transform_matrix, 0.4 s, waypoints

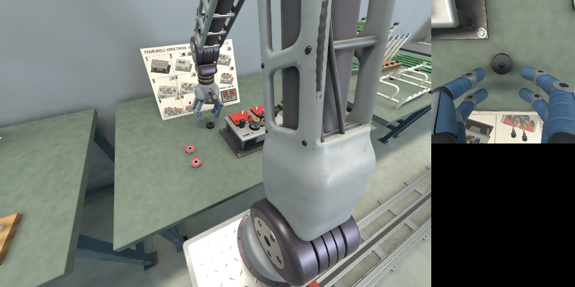R 809 -25 54, 0 0 -100, -1 100 0, 50, tips 18 -33 146, 18 33 147, -18 33 146, -18 -33 146. Base. Head -24 48. Camera 316 158 443, 61 -27 -74, -41 -91 0
matrix: -1.000 -0.007 0.000 0.809 -0.007 1.000 -0.003 -0.025 0.000 -0.003 -1.000 0.054; gripper: 0.050; thumb: 0.018 -0.033 0.146; index: 0.018 0.033 0.147; middle: -0.018 0.033 0.146; ring: -0.018 -0.033 0.146
base: 0.000 0.000 0.000
head: -0.420 0.836

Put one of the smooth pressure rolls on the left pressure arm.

matrix: -1.000 -0.007 0.000 0.807 -0.007 1.000 -0.003 -0.026 0.000 -0.003 -1.000 0.027; gripper: 0.051; thumb: 0.018 -0.034 0.147
head: -0.423 0.836
